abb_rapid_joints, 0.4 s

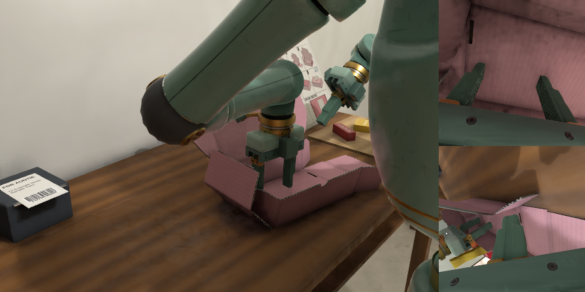R joints 30 2 -1 74 95 -127 47, 480 -100 100, -9 72 -68, 11 -68 -73, 0. L joints 41 33 -72 108 79 -108 111, 350 132 38, 0 0 -100, 15 -99 0, 70. Torso joints 390. Base. Camera -317 619 463, 81 -44 -38, -48 -88 0
T_ROB_R: MoveAbsJ [30.2,2.0,-1.2,74.4,95.2,-127.0,46.6], vmax, fine, tool0;
T_ROB_R: g_MoveTo 0.0;
T_ROB_L: MoveAbsJ [41.4,33.2,-72.3,107.5,79.0,-107.8,110.7], vmax, fine, tool0;
T_ROB_L: g_MoveTo 69.6;
Set_torso [390.2];
Set_base [0.0,0.0,0.0];

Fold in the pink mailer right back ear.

T_ROB_R: MoveAbsJ [38.0,2.0,1.8,57.4,94.9,-123.1,36.1], vmax, fine, tool0;
T_ROB_R: g_MoveTo 0.3;
T_ROB_L: MoveAbsJ [39.4,32.3,-72.6,104.1,75.0,-103.9,107.3], vmax, fine, tool0;
